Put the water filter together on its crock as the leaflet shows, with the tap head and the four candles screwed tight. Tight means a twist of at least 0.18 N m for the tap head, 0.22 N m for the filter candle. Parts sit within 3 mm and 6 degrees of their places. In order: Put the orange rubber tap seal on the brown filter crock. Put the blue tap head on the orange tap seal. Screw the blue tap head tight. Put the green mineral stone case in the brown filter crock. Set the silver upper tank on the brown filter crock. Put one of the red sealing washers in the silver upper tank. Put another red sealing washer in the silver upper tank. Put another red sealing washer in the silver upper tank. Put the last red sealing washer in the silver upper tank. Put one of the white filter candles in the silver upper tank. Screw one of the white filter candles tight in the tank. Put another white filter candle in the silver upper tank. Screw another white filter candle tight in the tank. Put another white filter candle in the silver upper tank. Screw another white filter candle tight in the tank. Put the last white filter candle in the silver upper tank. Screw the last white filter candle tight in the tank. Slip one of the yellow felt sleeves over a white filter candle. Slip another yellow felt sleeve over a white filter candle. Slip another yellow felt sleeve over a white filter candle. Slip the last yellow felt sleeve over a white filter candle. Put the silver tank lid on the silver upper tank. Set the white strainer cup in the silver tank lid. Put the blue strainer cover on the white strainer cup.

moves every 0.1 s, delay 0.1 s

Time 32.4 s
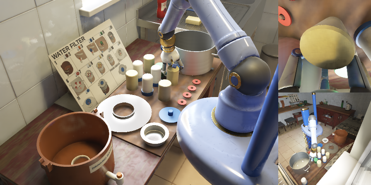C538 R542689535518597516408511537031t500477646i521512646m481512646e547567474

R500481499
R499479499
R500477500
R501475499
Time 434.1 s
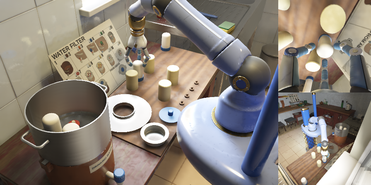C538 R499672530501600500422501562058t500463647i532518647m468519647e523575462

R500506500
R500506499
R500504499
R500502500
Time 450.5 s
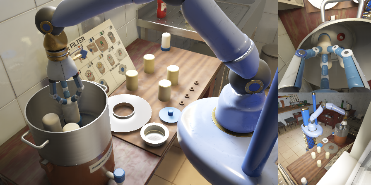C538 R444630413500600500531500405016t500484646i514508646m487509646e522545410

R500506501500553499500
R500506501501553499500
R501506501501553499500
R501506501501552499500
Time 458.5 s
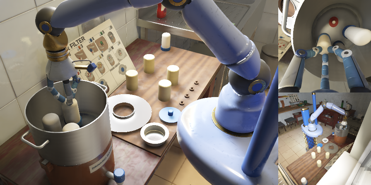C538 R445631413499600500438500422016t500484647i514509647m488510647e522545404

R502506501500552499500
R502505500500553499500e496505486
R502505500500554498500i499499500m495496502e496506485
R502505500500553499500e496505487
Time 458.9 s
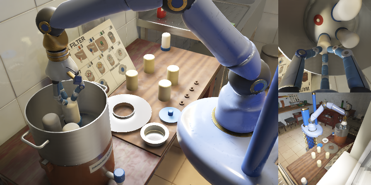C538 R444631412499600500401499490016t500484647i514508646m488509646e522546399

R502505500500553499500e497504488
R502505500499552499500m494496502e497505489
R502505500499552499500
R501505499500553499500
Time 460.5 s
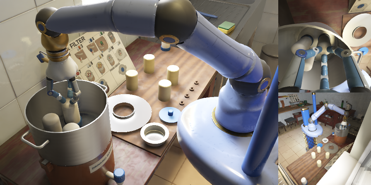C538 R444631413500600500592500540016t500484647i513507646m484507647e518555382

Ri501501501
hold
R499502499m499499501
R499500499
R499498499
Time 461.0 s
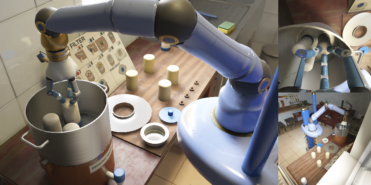C538 R444631413500600500592500539017t500484647i514508647m484508647e518555382

R500497499500499500500m500499500
R501497499500490500500m502501499
R500498499500478500500i500500499e502497502
R500499500499464500500m502501499e502496505
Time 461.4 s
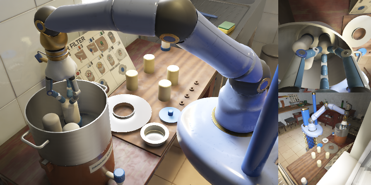C538 R444630412500600500587500549017t500484647i514508647m485507647e518554382

R500500501499453500500
R501500501500448500500
R501500500500448500500
R500500499500448500500
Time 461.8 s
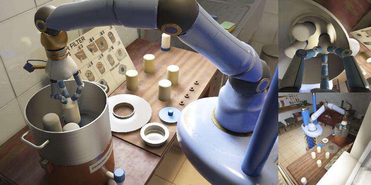C538 R444630412500600500535500594016t500484647i514508646m486508646e519552385

R499499500499448500500
R499499501499449500500
R500500501500448500500e502496509
R501500500500448500500e502497507
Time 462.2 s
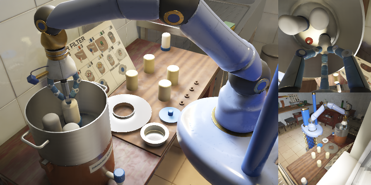C538 R444630412501600500458500591016t500484647i514508646m486508646e520549391

R501500500500449500500
R501500500499449500500
R501500500499448500500
R500500500500448500500
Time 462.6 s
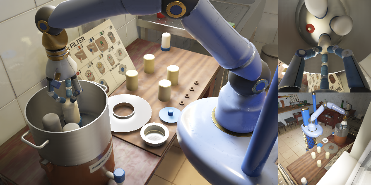C538 R445630412501600500406501534016t500484647i514508646m486508646e521547395

R500499500500448500500
R500500501500448500500
R499500501500448500500e499499508
R499500500500448499500e499500507
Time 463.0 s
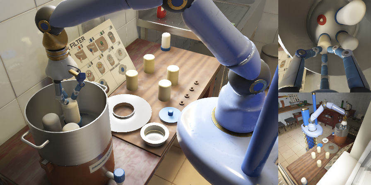C538 R445630413500600500410500456016t500484647i514508646m486508646e522546401

R500500499500449500500e500499509
R501499500500449500500e502499510
R501499500500448500500e501499510
R500500500500448500500e500499510
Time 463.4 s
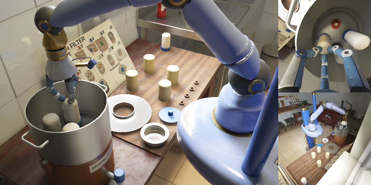C538 R445630413500600501468501405016t500484647i514508646m486508646e522545404

R500500499500449500500e500499510
R500500500500448500500e500500510
R500500501500448500500e500500510
R500500500499448500500e500500510
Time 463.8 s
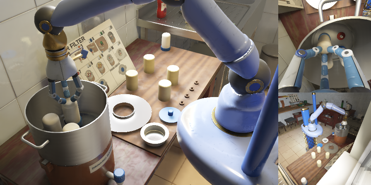C538 R444630413500600501544501410016t500484647i514508646m486508646e522545409

R501500500499450500500
R501500501500460500500
R500500501500471500500
R500500500500484500500
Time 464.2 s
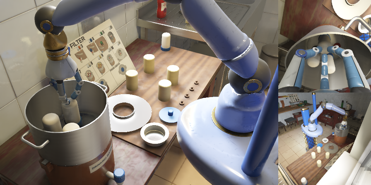C538 R444630413500600500590500457016t500484647i514508646m486508646e522545413

hold
R500499500
hold
hold
R501503500
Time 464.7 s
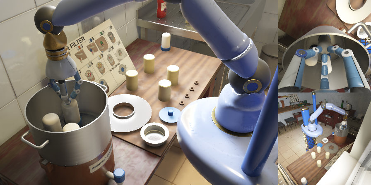C538 R444630413500600500594500465016t500484647i514508646m486508646e522545414

R501505500
R501506501
R501506501500502500500
R500506501500511500500i500500501
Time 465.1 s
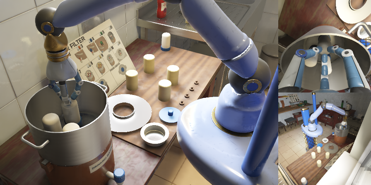C538 R444631413500600500594500465016t500484647i514508646m486508646e522545414

R500505501500522500500m500500501
R500505501500536499500t500503499i498499499m502499499
R500505501500547499500t500506497i494497497m507496497
R500505501500552499500t500507497i493497496m508495496
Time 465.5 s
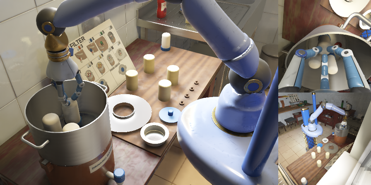C538 R444631413500600500578500438016t500484647i514507646m486509646e522545412

R500505501501553500500e498501486
R500505501501554499500t500507497i493497497m509492495e498502485
R501505500500554499500i496498499e498502488
R502504500500553499500t500505498i498499500m506493497e498502489
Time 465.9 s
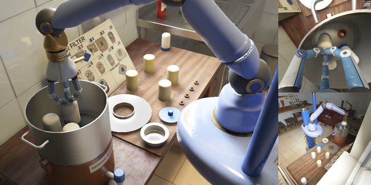C538 R444631413499600501511501401008t500487645i507504642m489509645e522545407

R501503498500553499500t500495503i508505505m494503504e498502488
R500503497500553500500t500493504e498503489
R500503498500552500500t500492504m494504503e498503489
R500504499499553500500t500493503i506504503m494504503e498503489
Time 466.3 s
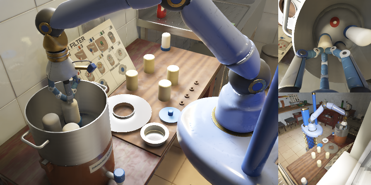C538 R445631413500600501437501422006t500487645i509505644m491505644e521546403

R499505499500553500500i506504503m494503503
R500505499500553500500i506505503m493503503
R500505499500553500500t500500499i506507503
R500505500500553499500t500502499m492502503
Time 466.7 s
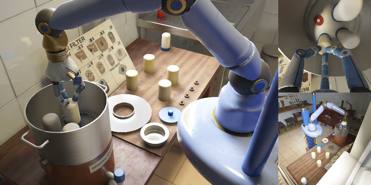C538 R445631412500600501401500490013t500481648i511504645m490508645e521547398

R500505500500552499500i506508504m491502504
R500505501500553500500t500502499i507507504m491501504e497505486
R501505501500553500500i507508504m490501504e497506485
R501505501500552500500t500501500i507508504
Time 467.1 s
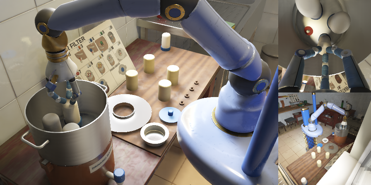C538 R444631412500600500423500564014t500483647i512506645m489509645e520548393

R500505501500553500500i507508504m489501504
R500505501500553499500i508508504m489500504
R500505501500553499500i508508505m488501505
R500505500500552500500
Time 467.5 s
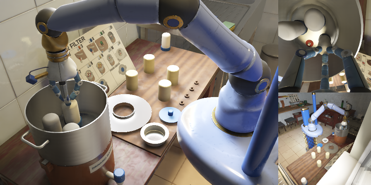C538 R444631412500600500491500600014t500484647i513507645m488508645e519551389

R501505499500552500500e497509485
R501505499500553500500i497497499m488503505
R500504498500552500500i495494497
R500504498500542500500i494494497
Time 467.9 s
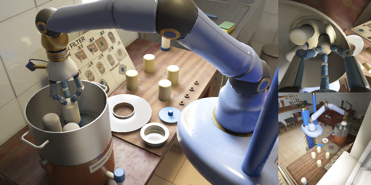C538 R443631413500600500564500577020t500484647i520514650m488507646e518554384

R500504498500530500500m487503505
R500504498500516500500m487503505
R500504498500506500500
Rm486504505
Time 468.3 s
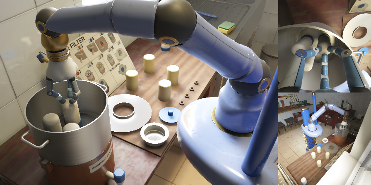C538 R444631413500600500592500540016t500484647i514509647m487507646e518555381

hold
hold
R500502498
R500500498m485504505
R500498499i500500499
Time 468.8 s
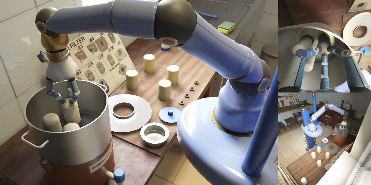C538 R444631413500600500592500539018t500484647i514508647m483508648e518555381

R500496500500498500500m506499498
R500497500500489500500m511498496
R500499500500478500500m511497496
R500500501500464500500
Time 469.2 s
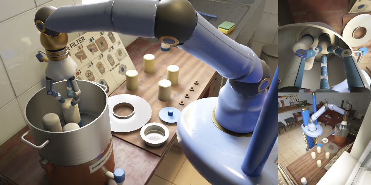C538 R443630412500600500589500545021t500484647i514508646m480510649e518555381

R500500500500453500500m503499499e502494508
R501500500500450500500e502495508
R501499500500448500500e503494510
R500499501499448500500e502493511
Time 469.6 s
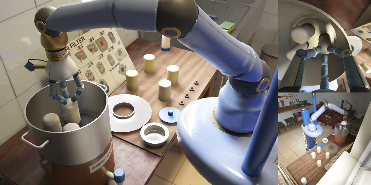C538 R444630412500600500544500590017t500484647i514508646m486508647e519552385

R500500500499448500500
R500500500500448500500
R501500500500448500500
R500500500500448500500
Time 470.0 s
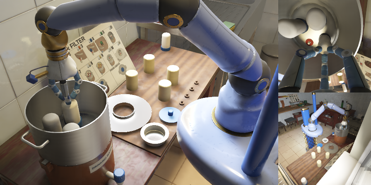C538 R444630412500600500467500594017t500484647i514508646m486508647e520549390

R500500500500448500500
R500500499500448499500
R501500500500449499500e501498509
R500500501499448500500e501498509
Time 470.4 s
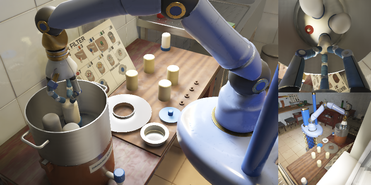C538 R445630412501600500410500543017t500484647i514508646m486508647e521547395

R500500500499449500500
R500500500500448500500
R500500501500448500500
R500500500500448500500
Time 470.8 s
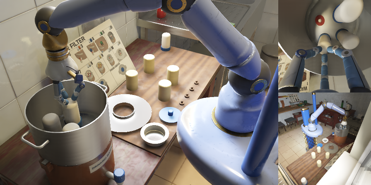C538 R445630412500600500406501466017t500484647i514508646m486508647e521546400

R500499500500449500500
R500499500500449500500
R500500500500449500500e500500507
R500500500500449500500
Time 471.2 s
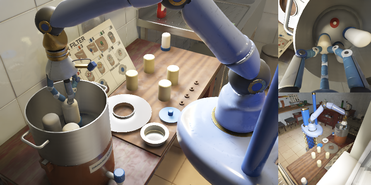C538 R445630413500600501458501409017t500484647i514508646m486508647e522545405

R500499499500448500500
R501499501500448500500
R501500500500448500500
R500500500500448500500
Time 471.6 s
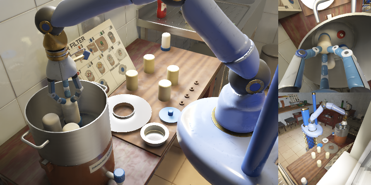C538 R444630413500600501535501406017t500484647i514508646m486508647e522545409

R500500500500450500500
R500500501500459500500e500501506
R501500501500470500500e500500503
R501500500500484500500
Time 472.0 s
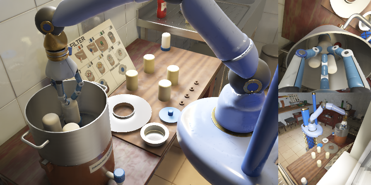C538 R444630413500600500588500453017t500484647i514508646m486508647e522545413

hold
hold
R500502499
R500505499
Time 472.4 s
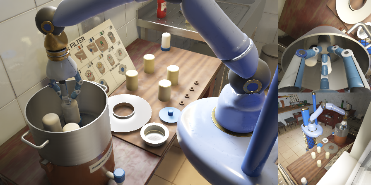C538 R444630413500600500594500466017t500484647i514508646m486508647e523545413

R500506500
R500505501500502500500
R500506501500511499500
R500506501500522499500i500500501
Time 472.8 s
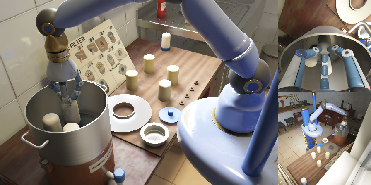C538 R444631413499600500593501464017t500484647i514508646m486508646e522545413

R500506501500537500500
R500506501500547500500
R500506501500552499500i500500501
R500506501500553499500t500501499
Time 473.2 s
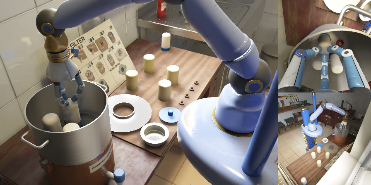C538 R444631413499600501565501424017t500483647i514508646m486508646e522545411

R500506501500554500500e498501487
R500505501500554500500i500500502e498501486
R500506501500553499500t500501500e498502488
R500506502500553499500m501498500e498503489
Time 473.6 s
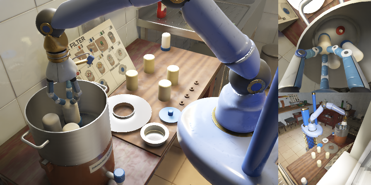C538 R445631413500600500491500400016t500484646i514507646m486509646e522545406

R500506502500552500500
R500506501501553499500i501502501m502497500
R501506501501553499500
R501506501500553499500i501503502m502496500
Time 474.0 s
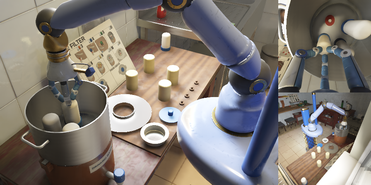C538 R445631412500600500423500436016t500485646i513507647m485510647e521546401

R501506501500553499500m502496500
R502506501500553499500t500499500e497505486
R502506500500553499500i501503501
R502506500500553499500m502495499
